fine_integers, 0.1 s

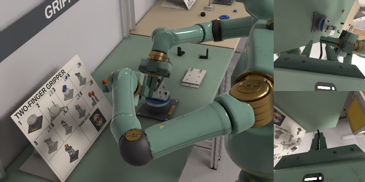R 441 4 1053, 0 70 -71, -100 0 -1, 4. L 439 57 1084, 1 -71 -71, 0 -71 71, 44. Base. Camera -51 1104 1923, 36 -73 -58, -91 -40 -6
44062,450,105296,-17687,17577,7176,423,43926,5667,108393,23589,68,56,4363,0,0,0

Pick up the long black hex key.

44059,450,105298,-17686,17574,7178,27,44021,4813,107897,23587,72,58,4363,-2,17,0
